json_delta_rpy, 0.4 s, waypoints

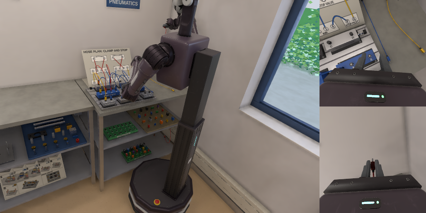R 562 -610 1313, 90 -22 -38, -38 -82 -42, 13. L 426 -178 969, 37 -43 -82, -76 -65 0, 40. Base. Camera -458 1032 1612, 43 -75 -51, -82 -56 14

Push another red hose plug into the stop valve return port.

{"right": {"position": {"x": 0.3, "y": 0.4, "z": -0.1}, "grip": 0.00}, "left": {"position": {"x": -0.1, "y": 0.0, "z": 0.1}}, "base": {"forward": -0.2, "left": -0.3, "turn_left": 0.0}}
